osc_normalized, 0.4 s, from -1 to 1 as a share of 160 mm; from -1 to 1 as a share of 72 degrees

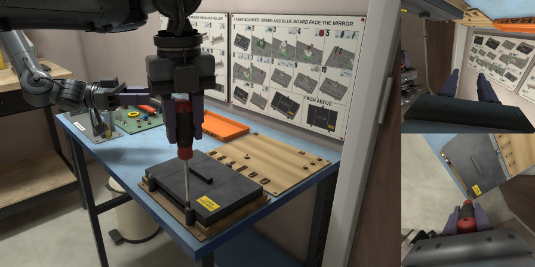R 219 -239 187, 0 0 -100, 92 -38 0, 31. L 317 54 162, 70 -71 0, 71 70 0, 44. Base. Camera -34 -605 385, 56 72 -41, 78 -63 -3

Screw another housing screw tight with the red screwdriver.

[-0.014, 0.004, 0.027, -0.001, 0.001, 0.490, 1.00, 0.000, 0.000, 0.000, 0.000, 0.000, 0.000, 0.07, 0.000, 0.000, 0.000]
